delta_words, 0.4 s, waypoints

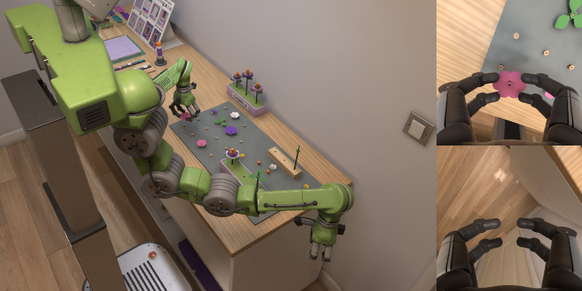R 312 1055 640, 0 100 0, 20 0 98, 24, tips 19 -20 130, 18 20 130, -18 20 131, -18 -20 131. L -142 1102 1335, 0 100 0, 85 0 -52, 31, tips 18 25 130, 18 -23 130, -18 -23 130, -18 23 130. Base. Camera 1180, 0 69 72, 100 0 0

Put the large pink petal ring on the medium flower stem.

R right 0 close 1t500500500i500500500m500500500r500500500 L right 42 up 43 near 61 ccw 1 close 15t500498499i500504499m500503499r500496499 B500500500
